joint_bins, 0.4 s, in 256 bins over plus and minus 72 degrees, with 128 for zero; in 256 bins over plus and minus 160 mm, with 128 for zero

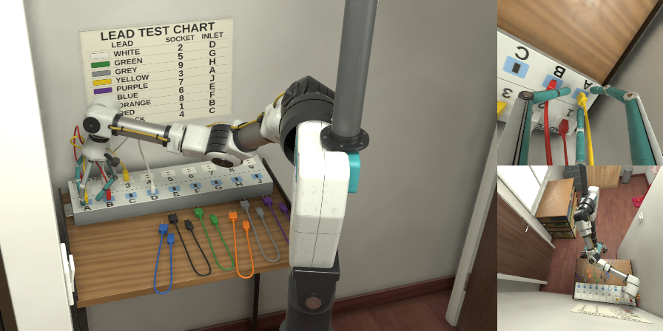R joints 32 37 -10 67 43 -85 -27, 627 -537 890, 23 8 -97, 91 34 24, 46, tips 0 -28 199, 25 15 200, -27 16 199. Torso joints 518. Base. Camera 118 1087 2116, 2 -83 -56, -100 -5 3

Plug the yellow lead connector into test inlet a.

128 129 128 129 128 127 128 31 128 140 125 115 120 124 141 120 125 128 128 128 128
